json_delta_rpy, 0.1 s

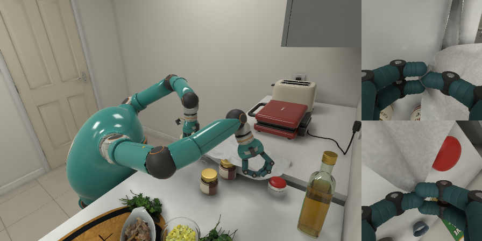R 628 -413 97, 37 -25 -89, 92 -5 40, 0, tips 0 -7 129, 12 1 130, -12 3 130. L 405 -161 89, -1 0 -100, 71 71 -1, 0, tips 0 9 129, 12 -3 130, -12 -3 130. Camera 304 -970 614, 6 90 -43, 99 -10 -7

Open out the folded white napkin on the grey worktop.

{}
